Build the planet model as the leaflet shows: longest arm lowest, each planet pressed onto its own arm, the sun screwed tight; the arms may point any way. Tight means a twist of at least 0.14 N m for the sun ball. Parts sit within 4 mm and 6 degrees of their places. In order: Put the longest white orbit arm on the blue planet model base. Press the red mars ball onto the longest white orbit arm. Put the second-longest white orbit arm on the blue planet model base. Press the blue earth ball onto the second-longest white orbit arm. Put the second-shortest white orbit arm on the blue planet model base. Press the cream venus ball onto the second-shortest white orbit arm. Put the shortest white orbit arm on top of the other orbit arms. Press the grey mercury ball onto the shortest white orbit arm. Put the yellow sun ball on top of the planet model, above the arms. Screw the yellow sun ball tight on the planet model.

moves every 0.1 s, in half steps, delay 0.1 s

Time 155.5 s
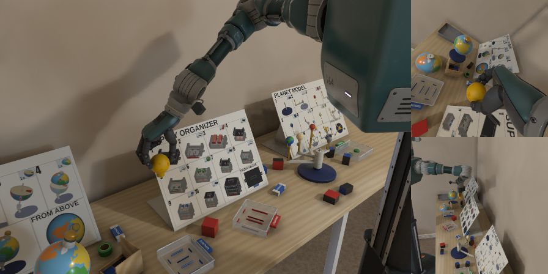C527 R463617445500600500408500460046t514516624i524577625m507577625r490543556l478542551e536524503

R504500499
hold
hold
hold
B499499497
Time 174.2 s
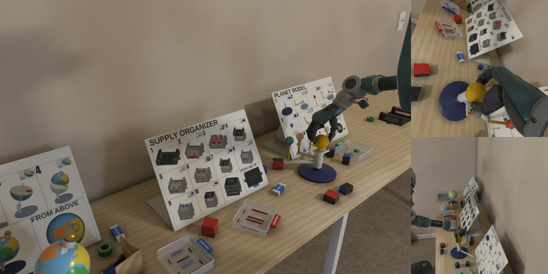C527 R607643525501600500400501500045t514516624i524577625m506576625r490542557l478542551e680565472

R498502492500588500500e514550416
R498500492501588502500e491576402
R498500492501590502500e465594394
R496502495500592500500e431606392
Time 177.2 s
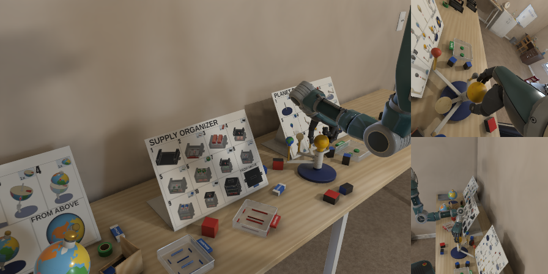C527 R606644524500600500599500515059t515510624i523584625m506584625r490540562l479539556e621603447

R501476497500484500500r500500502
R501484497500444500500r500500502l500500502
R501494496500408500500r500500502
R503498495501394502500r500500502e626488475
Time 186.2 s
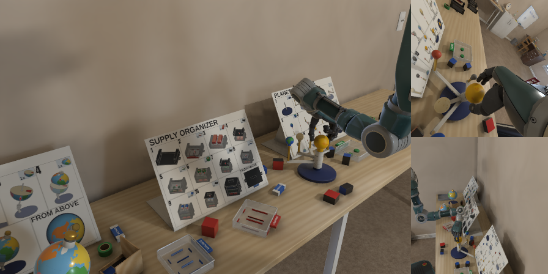C527 R606640525500600500598500520059t515510624i524584626m506583625r490540564l478540559e619604446

R503498495500396500500l501499501e625496470
R501500496500392500500e637482476
R501500496500390500500e638468486
R499498496501390502500e640450500
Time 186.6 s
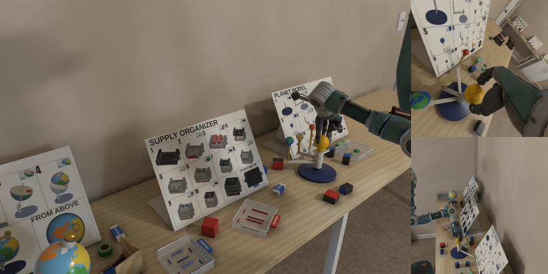C527 R607640524501600500558500582059t515510624i524583626m506583625r490540566l479539560e642603440

R499498496501390502500e641432517
R499498496501392502500e636412539
R499498498501392502500
R499498498499394503500
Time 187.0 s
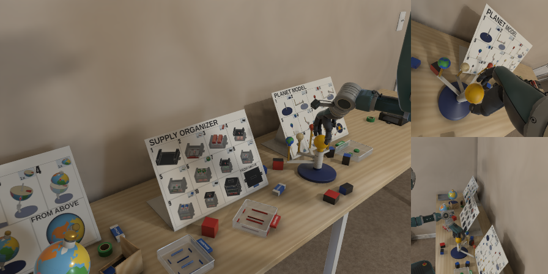C527 R607640524501600500481500598059t515510624i524583626m506583625r490540566l479539560e671589444

R500498500499406503500
R498498501501418502500
R497498499499428503500e515358621
R499496498499444503500e492380603
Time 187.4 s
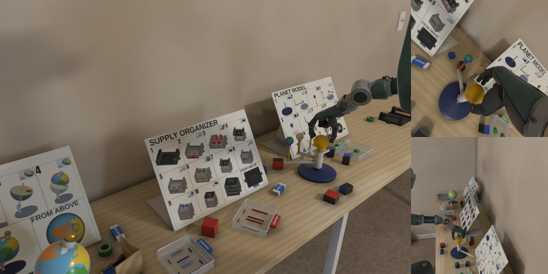C527 R607641524501600500424500565059t515510624i524583626m506583625r490540566l479539560e688562464

R500496500501460502500e477400587
R500498500500466500500e467416577
R502500499500468500500e472450553
R500498500500468500500e494504506
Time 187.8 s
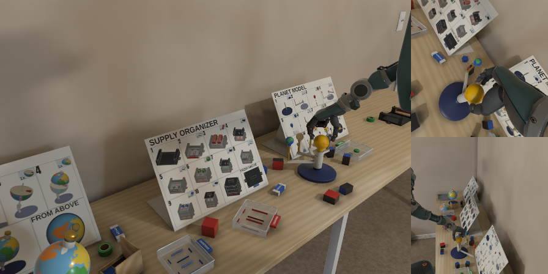C527 R607640524500600500408500538059t515510624i524583626m506583625r490540566l479539560e684541482

R499498496500466500500e509552470
R498496494500452500500e505582456
R498498494500430500500
R496498495501412502500
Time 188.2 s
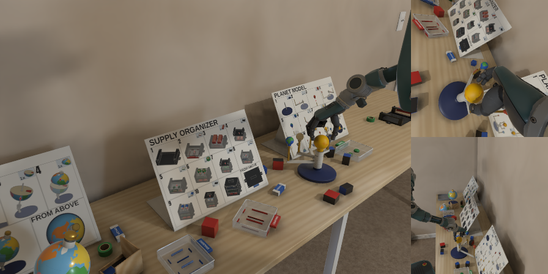C527 R607640524501600500400501507059t515510624i524583626m506583625r490540566l479539560e684547480

R497500499500400500500
R497500499500394500500
R498496501500392500500
R500498500499392498500
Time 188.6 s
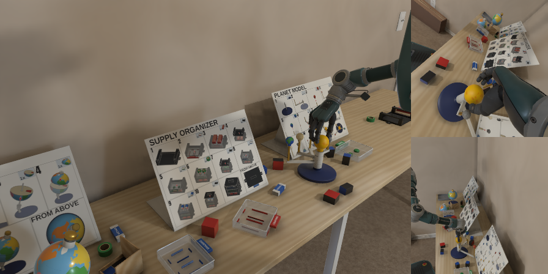C527 R606640524499600500421499438059t515510624i524583626m506583625r490540566l479539560e674557485

R502498499501392497500
R501498497501392497500
R504498499501392497500
R502498499501390497500
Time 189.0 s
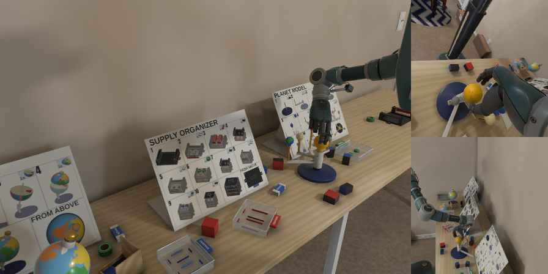C527 R606640524499600500490500401059t515510624i524583626m506583625r490540566l479539560e657563493

R502498499501390497500
R502498499503406497500e471488520
R502500499503446497500e487492512
R504500499502482499500e496508499
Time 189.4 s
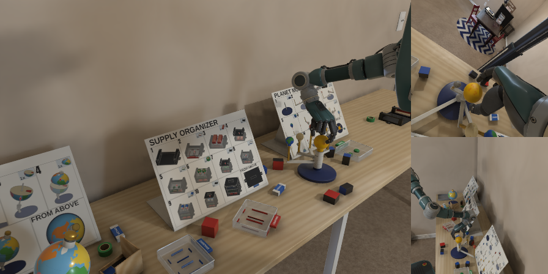C527 R606640524499600500558500418059t515510624i524583626m506583625r490540566l479539560e648563497

Rt500501500i500499500m500499500e496520489
R501508497t500505500i500495500m500495500
R499520498
R499518498t500505500i500495500m500495500
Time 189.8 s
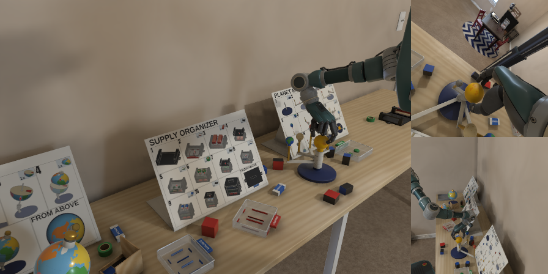C527 R606642524499600500560500420053t515512624i524581626m506580625r490540566l479539560e647565496

Rt500504500i500499500m501500500
Rt500504500
Rt500504500
Rt500501500i499498500m500498500
Rt500508499i499493499m499494499r500500498l500500498
R501500497500530500500t501516497i499489499m499490498r500500497l501500497
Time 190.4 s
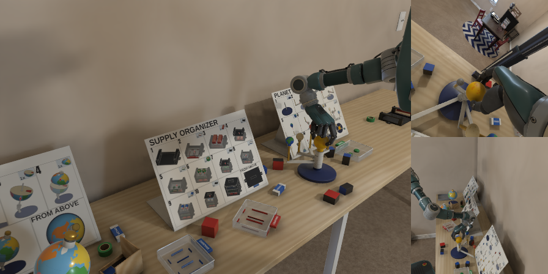C527 R606643525500600500560500420049t515517625i524581626m507580625r490540566l479539560e646566495

R501502497500574500500t501519496i499488498m500489497r500500497
R501500497500600500500t502520496i499488499m500489498r500500497l501501497
R501500497500606500500i499488498m500489498r500500497
R503500495500606500500r500500497l500500498
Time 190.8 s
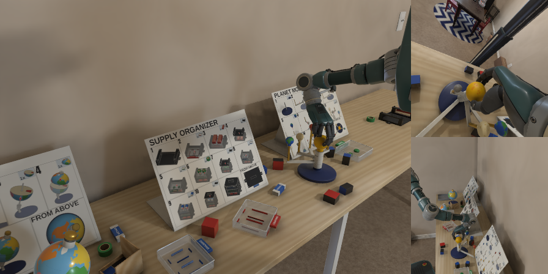C527 R606643525500600500519500402045t514518624i524579625m506578625r490540563l479539557e649567494

R503500495500606500500r500500497l500500498
R503500495501606502500
R500500494501608502500t503520496i498490499r500501497l500501498
R500500494500608500500
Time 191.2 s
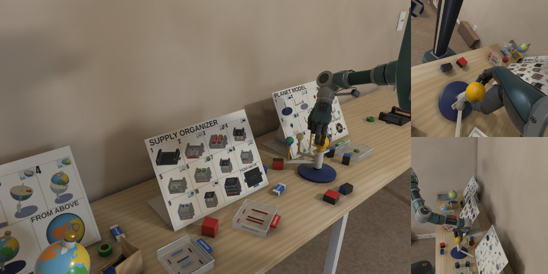C527 R606643525500600500444500417045t514518624i524578625m506577625r490540559l479540554e663566487

R500500494500606500500
R500502494500602500500t504521496m500491498r500501499l500501498
R500502494503596501500
R500502494502592499500
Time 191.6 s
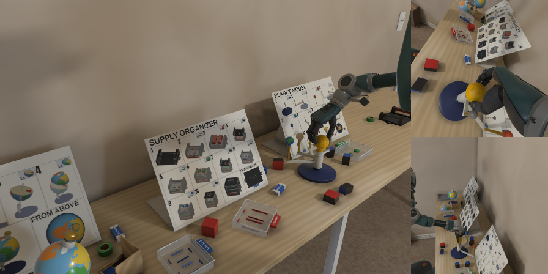C527 R607643525501600500402500480045t514517624i524577625m506577625r490541557l478541552e678564476

R498502492500586500500r499501499e528522437
R498502492501582502500e507570408
R496500493501584502500e483594392
R496500493500588500500e455604390
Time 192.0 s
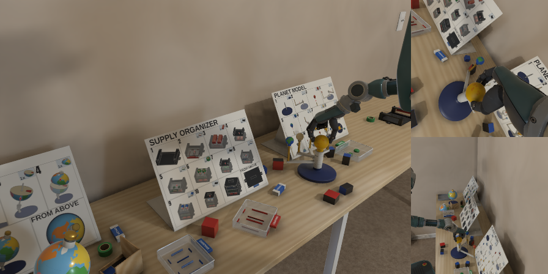C527 R607643525500600500410500543045t514517624i524578625m506577625r490542556l478541551e685568462

R494502494499592498500e424610390
R494502495501600497500e400606399
R494502495501606497500e375594415
R492502496500608500500e363578438
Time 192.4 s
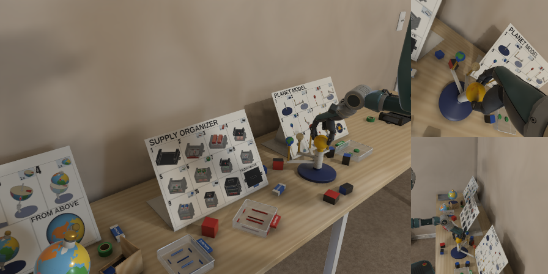C527 R607643524499600500457500590045t513518624i523578625m506577625r490542556l478541551e671590439

R492502496499606498500e392548483
R492502496499606498500e425526528
R494502500499608498500e431516549
R494500500499608498500t506520496r500501500e422514558
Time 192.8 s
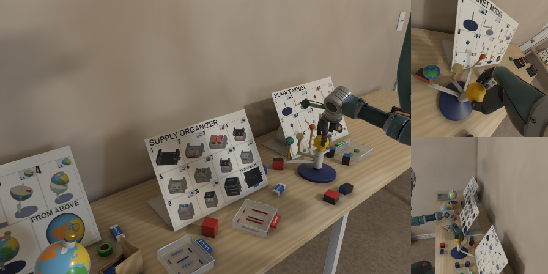C527 R607643524499600500534500594045t513518624i523578626m506577625r490542556l478541551e649602433

R494500500499598498500e417510551
R496500499499578498500e421506537
R496500499497564499500e427502527
R497500499498558501500t509520496
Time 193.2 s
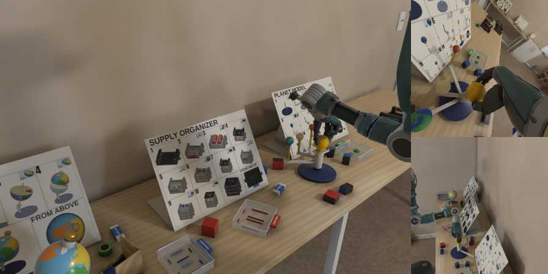C527 R607643524500600501586500550044t511518624i524578625m506578625r490543556l478541551e633604442

R497500499500546500500
R497500499500526500500t512520496i498490498
Rt515520496
hold
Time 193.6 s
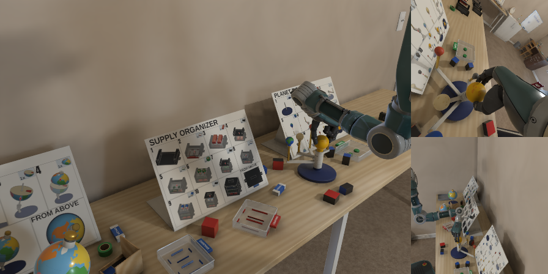C527 R607643524500600500598500522043t508519624i524577625m507577625r490543556l478541551e623604446

Rt517520496m499490498
Rt510511499i499494500m499494499
Rt501501500i500499500m500499500
Rt500499500i500501500m500501500
Rt500499500i500502500m500502500
Rt501498500i500502500m500502500
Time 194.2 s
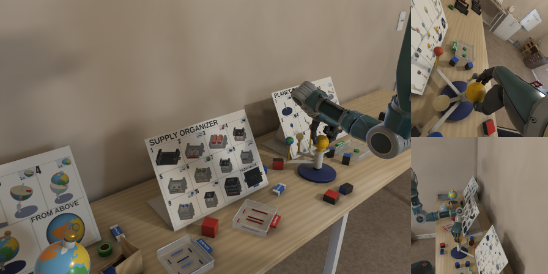C527 R607643524499600500598500521046t507518624i525578625m506578625r490543556l478541551e622604446

Rt501498500i500503500m500503500
Rt503491500i499506500m500507500r500499502l500499502
Rt505493501i499504500r500500504l501498505
Rt505495501m500502500r500499504l500499504
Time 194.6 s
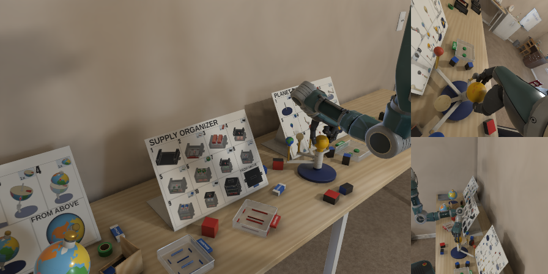C527 R606644524499600500598501520054t509514624i525582625m506582625r490543557l478541551e622604446

Rt504499500r500497504l501498503
R499494498500498500500r500498504l500499504
R501486497500494500500r500499505l501500504
R501474496502488499500t501500500
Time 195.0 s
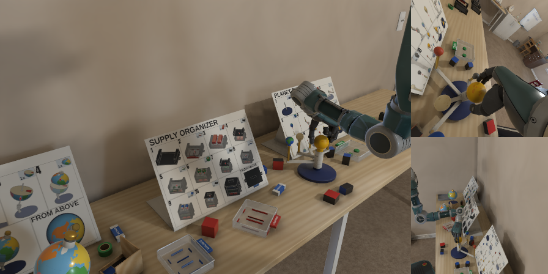C527 R606643524499600500598501521060t514509624i524584625m506585625r490540562l478538557e622604446

R502462493502482499500
R503456489500474500500
R503458484500468500500
R504462480500464500500
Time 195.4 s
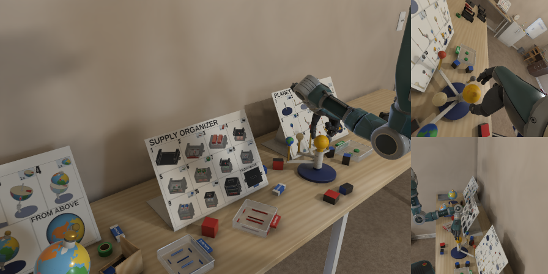C527 R607636523500600500594500533060t515509624i524584625m506585625r490540566l479539559e626604445

R505464475500464500500e553496488
R504464472500464500500
R504462474500464500500
R504464474500464500500
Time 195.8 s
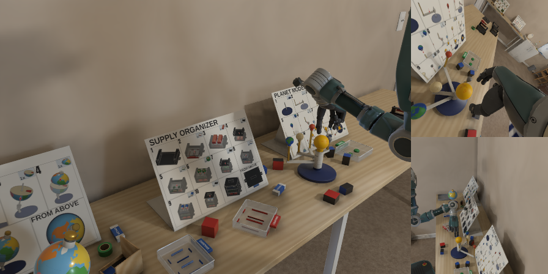C527 R607628519500600500582500557060t515510624i524584625m506585625r490540566l479539559e637603441

R506468473500466500500
R505472475500470500500
R503476482500476500500
R502482487500484500500
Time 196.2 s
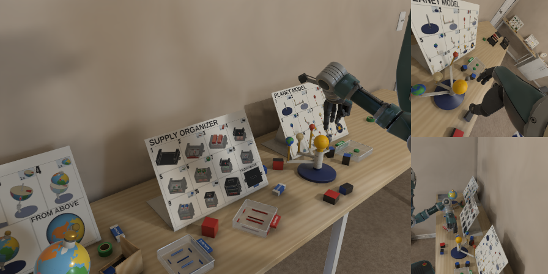C527 R608621514500600500565500576060t515510624i524584625m506585625r490540566l479539559e647602438

R501488491500490500500
R500494494500494500500
hold
hold
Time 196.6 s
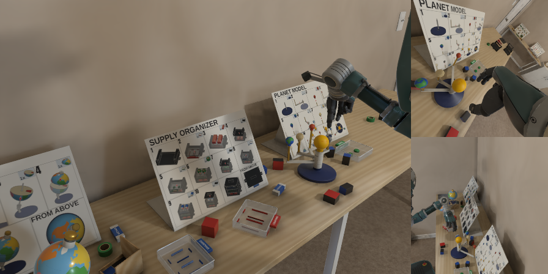C527 R609619512500600500558500581060t515510624i524584625m506585625r490540566l479539559e650601437

hold
hold
hold
R497498499
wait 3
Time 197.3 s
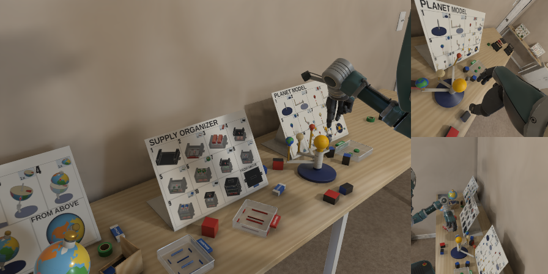C527 R609618512500600500558500582060t515510624i524584625m506585625r490540566l479539559e650601437

hold
hold
hold
hold
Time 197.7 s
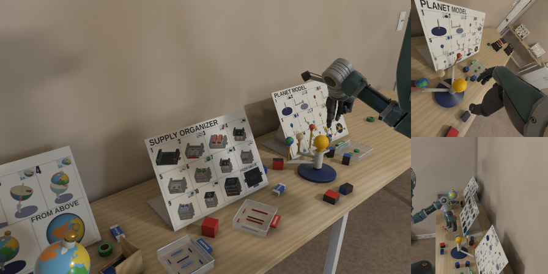C527 R609618512500600500558500582060t515510624i524584625m506585625r490540566l479539559e650601437

hold
hold
hold
hold
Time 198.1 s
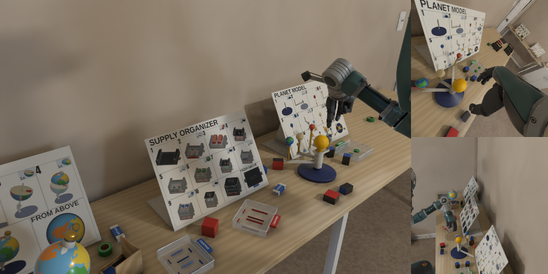C527 R609618512500600500558500582060t515510624i524584625m506585625r490540566l479539559e650601437

done
